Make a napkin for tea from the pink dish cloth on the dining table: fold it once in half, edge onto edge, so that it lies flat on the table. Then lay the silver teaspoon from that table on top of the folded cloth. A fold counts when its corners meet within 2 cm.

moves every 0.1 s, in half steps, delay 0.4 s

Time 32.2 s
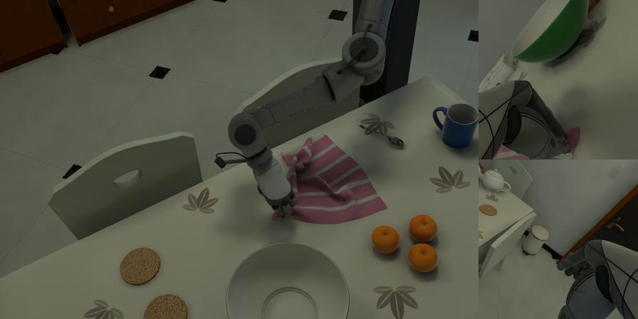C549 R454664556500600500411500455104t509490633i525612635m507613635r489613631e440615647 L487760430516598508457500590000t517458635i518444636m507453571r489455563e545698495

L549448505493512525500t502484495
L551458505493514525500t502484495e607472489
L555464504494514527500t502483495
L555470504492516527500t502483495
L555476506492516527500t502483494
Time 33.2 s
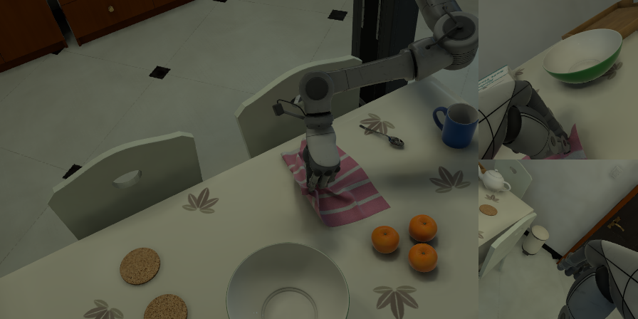C549 R454663556500600500411500455104t509490633i525612635m507613635r489613631e440616647 L508737431480598495476500597000t517457635i519448635m507451567r489454560e597686489

L555524504498514529500t501490497i501505498m500501503r500501503
L557532502498514529500t501493498i500502499m500501505r500501504
L557538502498514529500t501497499i500499500m500501507r500502506
L559546504498512527500t501497499m500501507r500502506
L561552503497510523500i500498501m500501506r500501505
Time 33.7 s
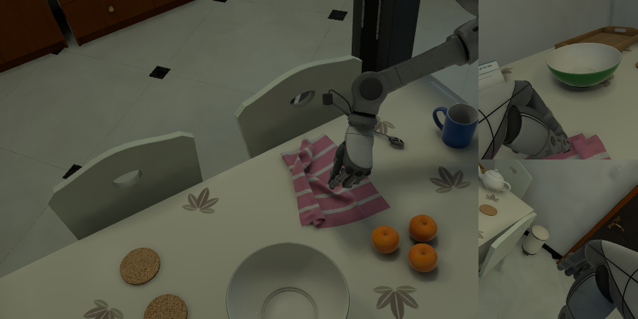C549 R454663556500600500411500455104t509490633i525612635m507613635r489613631e440616647 L521739432454589496490499600000t517457635i518446635m507451568r489454560e622679497

L557554504499506518500m500500504r500500504
L549550505500504512500
L537540503499504508500t501494498i500502499r500500501
L525526503t501494498i500503499m500500499r500500499
L512512502500500502500t501495498i500502499
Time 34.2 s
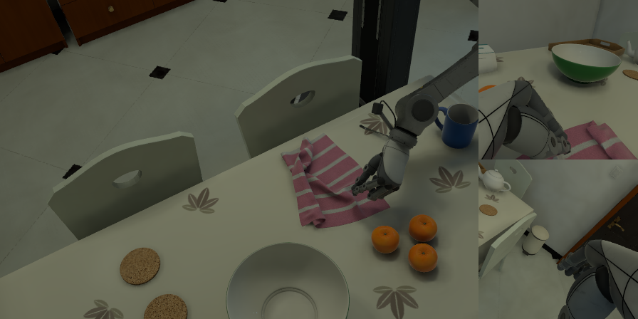C549 R454663556500600500411500455104t509490633i525612635m507613635r489613631e440616647 L537751433433574502503500600000t517459636i518445635m507453578r489456569e639694513

Lt501497499i500498500m500501500r500501500
Lm500500501r500500501
hold
Lr500500501
Lm500500501
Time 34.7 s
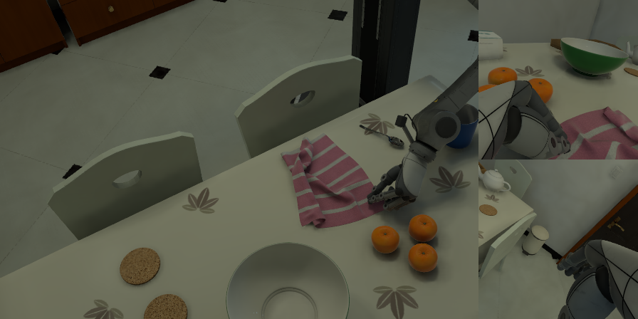C549 R454664556500600500411500455104t509490633i525612635m507613635r489613631e439616647 L544759433429571504505500600000t517458635i518446635m507453578r489456570e640698517

hold
L498496502
hold
hold
hold
Lt501497499
hold
hold
Lt501496499
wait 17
Lt501497499
hold
hold
Lm500500499
Lt501496498i500498500
Lr500500499
Lt501495499
Lt501494499i500500499m500500499r500500498
Li500499500m500500498r500499498
Lt501496498i500498500
Lt501496499i500497501r501500500
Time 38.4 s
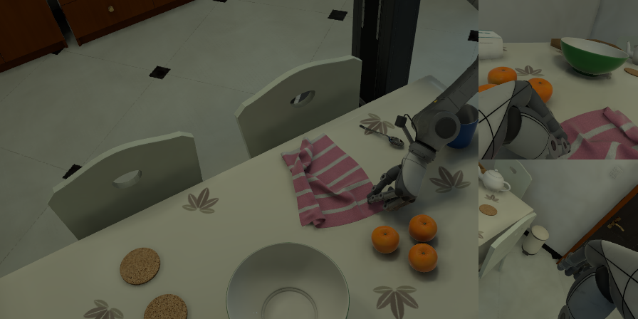C549 R454664556500600500411500455104t509490633i525612635m507613635r489613631e440616647 L543759433429571504505500600000t517459635i519446635m507453579r489457570e640698517

Li500497500m500500501r500500501
Lt501495499i500499500m500500501
Lt501495498m500500499r500500499
Lt501497499i500498500m500500499r500500499
Li500498500
Lt501496499
hold
Li500498500
Li500498500
L500492502500500498500t501497499i500497500
L494480503499496492500t499505500i499489502m500500501r500500501
L488466502500494486500t498516499i498477502m500500502r500501502e494460475
L482454503501492478500t497520499i497474501m500500503r500501503e488438461
L478444503500490472500t498515499i498479499e482430456
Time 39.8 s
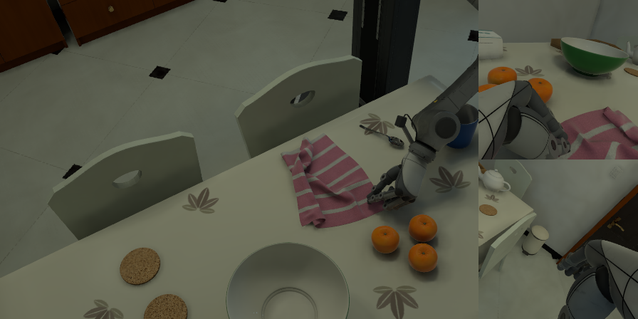C549 R454664556500600500411500455104t509490633i525612635m507613635r489613631e440616647 L543759433429571504505500600000t517459635i519446635m507453577r489456568e640698517

L476440503500488472500t499507500i499492498e473420451
L476442503500490472500t500501500
L478448503501492476500i500502499
L484462504501494482500t500499500
L494480503501496490500t500499500
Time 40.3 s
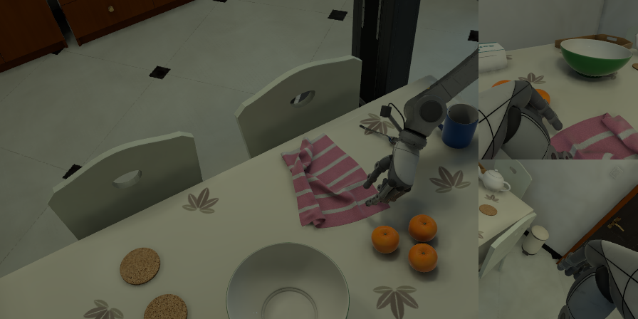C549 R454664556500600500411500455104t509490633i525612635m507613635r489613631e440616647 L540750433441581500499500600024t514477634i517421637m507453580r489457571e639687510

Li499501500
Lt500499500
Li500502500
Li500501500
Lt499505502i500493502
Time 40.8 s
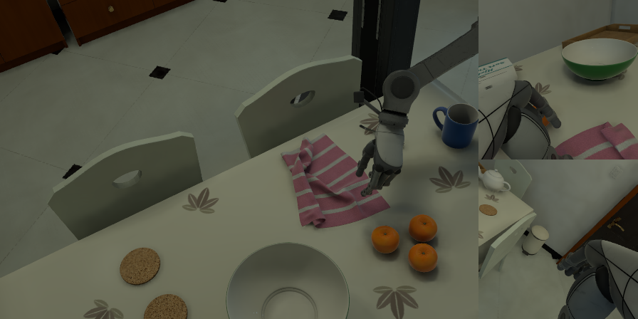C549 R454664556500600500411500455104t509490633i525612635m507613635r489613631e440616647 L536740433457590496491500600025t514478634i517420635m507453580r489457571e632671502

L501496504t497517502i499480502
Lt496527500i500473499
Lt496526497i501476496
Li501486497
hold
Li500499500
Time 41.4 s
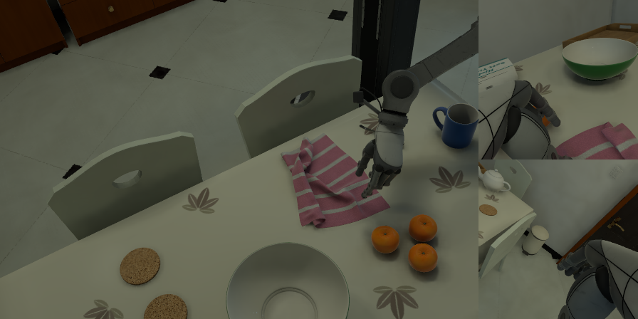C549 R454664556500600500411500455104t509490633i525612635m507613635r489613631e440616647 L536740433457590496491500600036t513484636i516411638m507453580r489457571e632671501

Lt500501500
L496498501500498498500t501493501i500503501
L484502498501492494500t502490501i500506501
L469506498505486489500t502488501i500509501
L457510494506480485500t502489500i500510500
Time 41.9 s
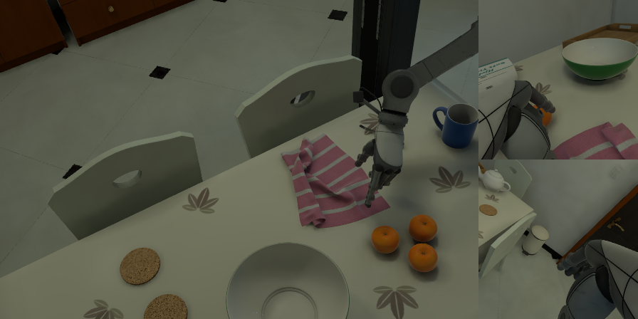C549 R454664556500600500411500455104t509490633i525612635m507613635r489613631e440616647 L536740433457590496491500600073t509510633i516387634m507453580r489457571e632671501

L449512493506478483500t502489497i500510500
L445514494507476481500t503489493i500510497
L442514492507474479500t503490490i500510494
L440514492507474479500t503491491i500510491
L438514493507474479500t502491495i500509491
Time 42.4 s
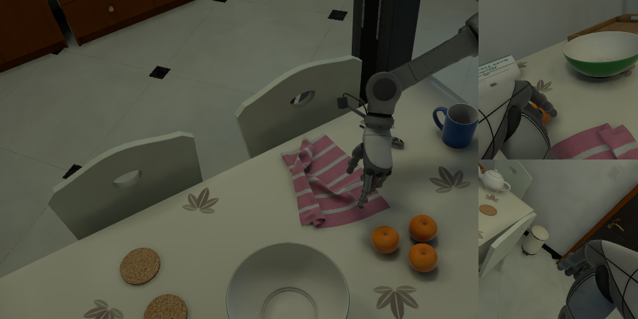C549 R454663556500600500411500455104t509490633i525612635m507613635r489613631e440616647 L530742432464593495481498598055t511497634i516398635m507453580r489457571e623673496

L440514492507474479500t500499498i500509494
L443514494505476481500i500504498
L451514495504478483500i500504500
L459510496504482485500t500499500
L469508496503486490500t500497500
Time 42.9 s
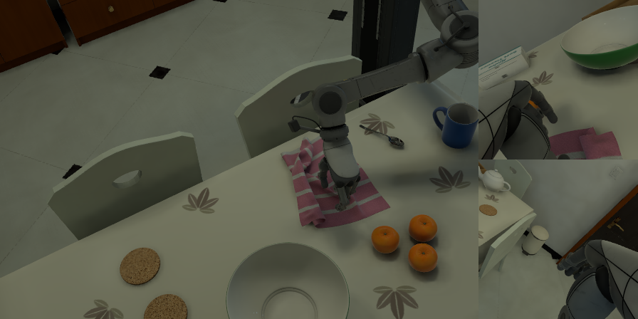C549 R454664556500600500411500455104t509490633i525612635m507613635r489613631e440616647 L514747428485599496456497590027t515478622i517417625m507453580r489457571e589691489

L482504499501490494500t501495500
L492500501t499500500i500501499
Lt500497499i501505498m500500499r500499499
Lt500499500i500500499m500499500r500499500
Lt500497500i500502500m500500499
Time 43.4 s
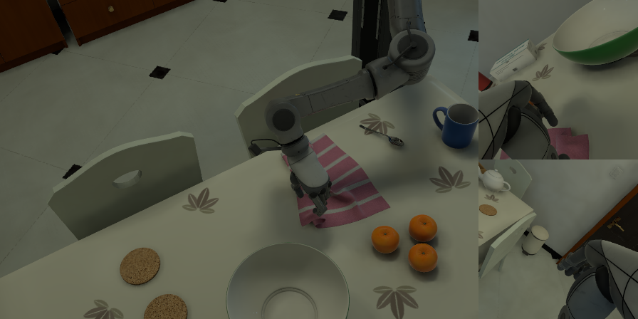C549 R454664556500600500411500455104t509490633i525612635m507613635r489613631e440615647 L502751426499600500441500581026t515479622i517422624m507453580r489457571e567696489

Lt500499501i499497501m500500501r500500501
Li500498501
L502498502
hold
hold
L503496504
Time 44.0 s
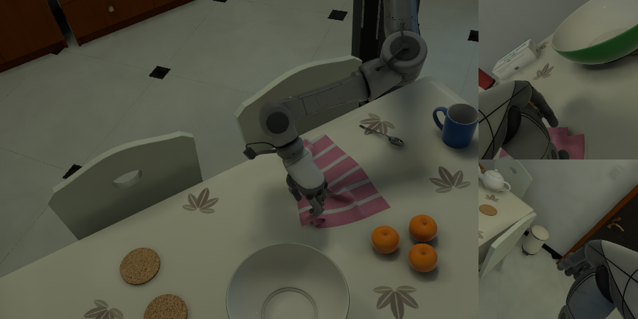C549 R454664556500600500411500455104t509490633i525612635m507613635r489613631e440616647 L502751426500600500440500580021t515476622i517424623m507453580r489456571e566696489

hold
hold
L498510500500504500500e492500501
L494528499500512498500e490504503
L494536499500512500500
L496538501
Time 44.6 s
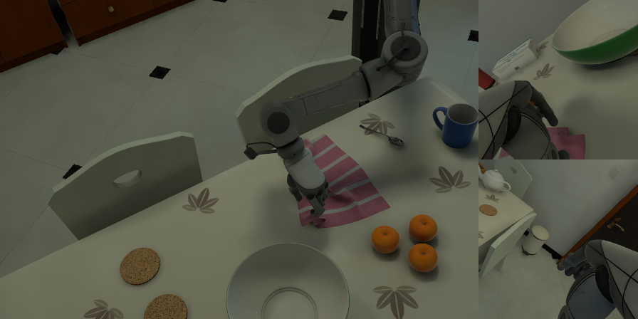C549 R454664556500600500411500455104t509490633i525612635m507613635r489613631e440616647 L502751426500600500440500580022t515476622i517422624m507453581r489456572e567696489

L500532500
L500524502
L503510504
hold
hold
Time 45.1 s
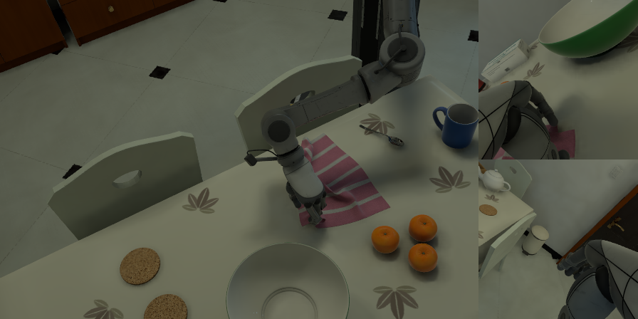C549 R454664556500600500411500455104t509490633i525612635m507613635r489613631e440615647 L501759426500600500446500584022t515476622i517422624m507453581r489456572e566698490

L500498502
hold
Lt500499500i500501500
Lt501495500i500504500
Li500505500
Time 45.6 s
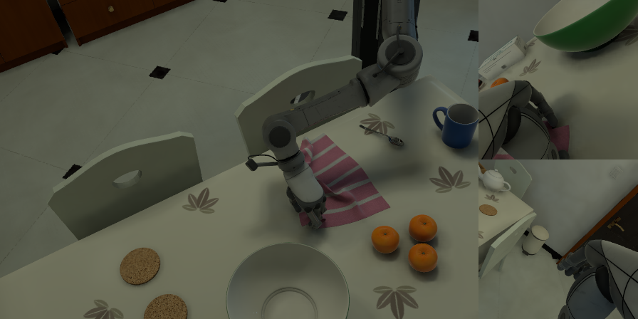C549 R454664556500600500411500455104t509490633i525612635m507613635r489613631e440615647 L501762426500600500446500584022t515476622i517422624m507453581r489456572e565700491

Lt501495500i501505500
Lt501495500i501505500
Lt501495500i501505500
Lt501495500i500505500
Lt501495500i500505500
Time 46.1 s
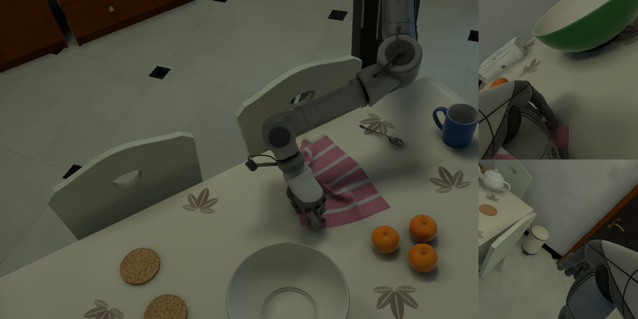C549 R454664556500600500411500455104t509490633i525612635m507613635r489613631e440615647 L501763425500600500446500584016t516472622i517426624m507453581r489456572e565700491

Lt501495500i500505500
Lt501495500i501505500
Lt501495500i501505500
Lt501495500i501505500
Lt501495500i500505500
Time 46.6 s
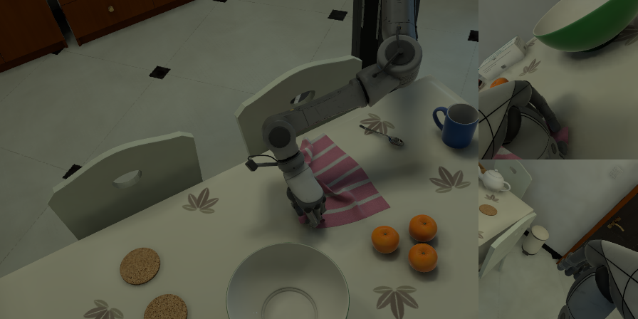C549 R454664556500600500411500455104t509490633i525612635m507613635r489613631e440615647 L501763425500600500446500584005t517464622i518434624m507453581r489456572e565700491

Lt501495500i500506500
Lt501495500i500506499
Lt501493499i501506498
Lt501495498i501504498r500500499
Lt501491496i502508496m500500498r500500498
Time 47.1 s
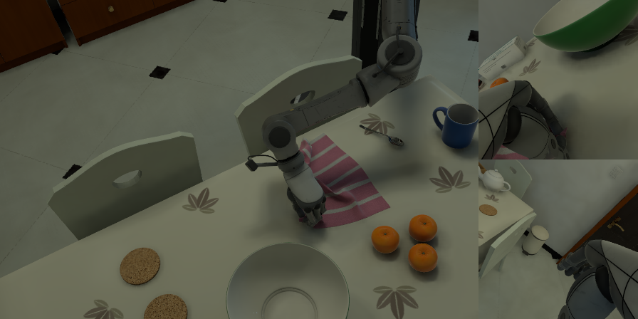C549 R454664556500600500411500455104t509490633i525612635m507613635r489613631e440615647 L501763425500600500446500584000t518458623i519440625m507453580r489456572e565700491

Lt501488495i502512494m500500496r500500497
Lt502488495r500500497
Lt502488495i502512494m500500497r500500497
Lt501488495m500500497r500500497
Lt501488495m500500497r500500497
Lt502488495m500500497r500500497
L503484504t502488495m500500497r500499497
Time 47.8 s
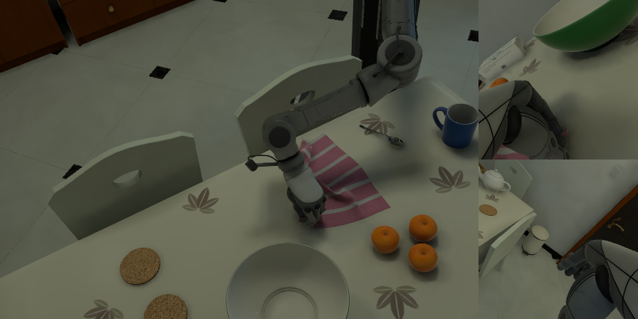C549 R454664556500600500411500455104t509490633i525612635m507613635r489613631e440615647 L501763425500600500446500584000t518457624i519441625m507453577r489456568e565700491

L503466506t502488495m500500497r500499497
L503446510t502488495m500500497r500499497
L506432511t502488495m500500497r500499498
L510426511500504498500t502488495m500499497r500499498
L512428510500512498500t502488495r500499499e524462484
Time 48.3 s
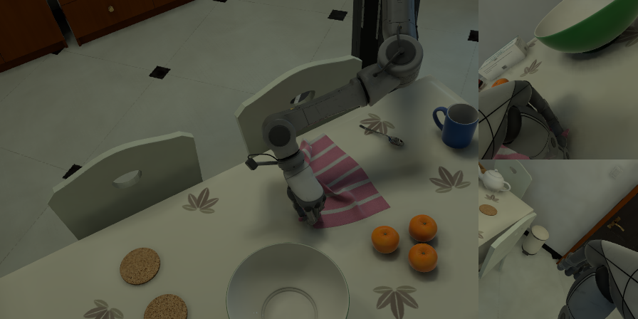C549 R454664556500600500411500455104t509490633i525612635m507613635r489613631e440615647 L501761426500600500446500584000t518457624i520441625m507453572r489455563e565700491

L514434510500518500500t502488495m500499499
L516440510502522500500t502488495
L516448510502522500500t502488495
L513458508500518500500t502488495
L509474505500510500500t502488495
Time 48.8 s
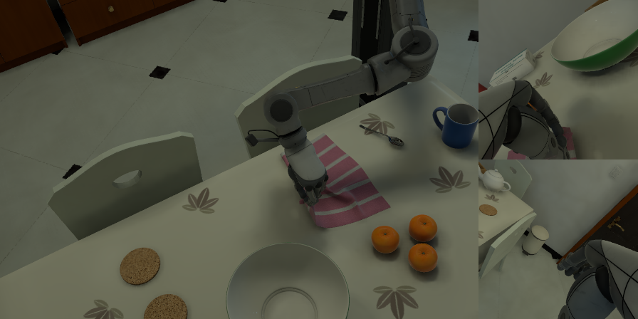C549 R454664556500600500411500455104t509490633i525612635m507613635r489613631e440615647 L503743428500600499451501587000t518457624i520441625m507452568r489454560e571692488

L503488504t502488495
L501496504t502488495
Lt502488495
Lt502488495
Lt502488495
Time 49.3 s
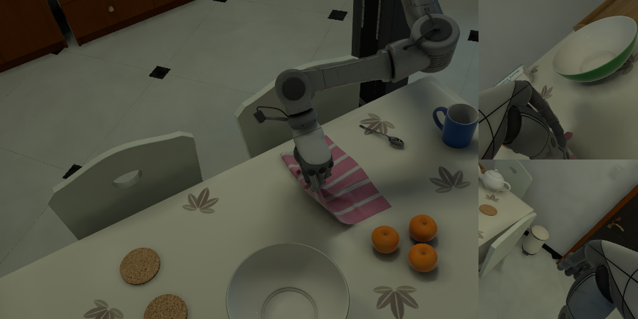C549 R454663556500600500411500455104t509490633i525612635m507613635r489613631e440615647 L506733429500600499464501593000t518457624i520441625m507451568r489454560e581685486

L502498502500502500500t502488495
Lt502488495
Lt502488495
L505498507500506500500t502488495
L510498515500514500500t502488495
L517498520500522502500t502488495
